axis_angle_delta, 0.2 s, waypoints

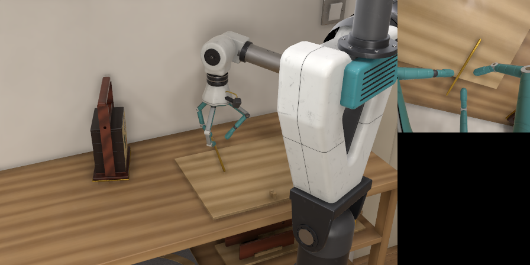R 542 -282 45, 0 1 -100, 58 81 1, 47, tips 0 -29 170, 26 15 172, -26 15 172. Base. Camera -394 725 878, 61 -61 -50, -71 -70 -1

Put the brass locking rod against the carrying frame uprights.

position: 0.0 0.0 -0.7; rotation: -0.48 -0.85 0.20 0.1; gripper: 2.9; thumb: 0.0 1.0 -0.2; index: -0.9 -0.5 -0.4; middle: 0.9 -0.5 -0.4
